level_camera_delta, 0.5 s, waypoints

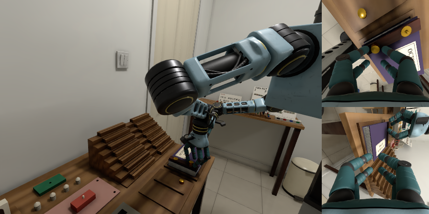R 256 364 785, -56 47 -68, -30 -88 -36, 12, tips 18 -14 131, 19 14 131, -19 14 131, -19 -14 131. L 178 391 565, 0 100 0, -50 0 86, 26, tips 18 21 131, 19 -21 131, -19 -21 131, -19 21 131. Base. Camera 454, 2 28 96, 100 -8 0

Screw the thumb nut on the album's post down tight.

R500500500500500500501t500500500i500500500m500500500r500500500 L483500509500376500475t500485496i500518495m500517495r500484495 B500500500
